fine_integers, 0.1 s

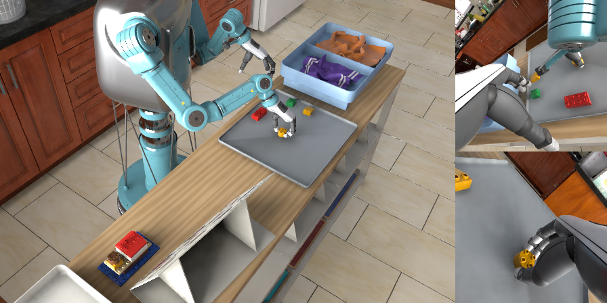R 544 -81 802, 0 0 -100, 95 -31 0, 28, tips 15 22 124, 21 67 126, 4 63 125. L 404 65 950, 0 0 -100, -100 0 0, 96, tips 15 12 123, 21 -106 124, 4 -106 125. Base. Camera 554 -1336 1915, -12 70 -71, 98 20 3
54392,-8103,80214,25350,18482,-6,2806,1527,2186,12434,2125,6709,12565,375,6277,12515,40448,6488,94960,-22215,22210,1,9600,1516,1197,12310,2121,-10565,12424,411,-10618,12530,0,0,0

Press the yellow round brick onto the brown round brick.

54390,-8102,80260,25351,18482,-7,2387,1527,2636,12384,2125,6409,12515,425,6328,12515,40449,6487,94961,-22218,22205,-3,9600,1516,1197,12310,2121,-10565,12424,411,-10619,12530,-6,1,-3
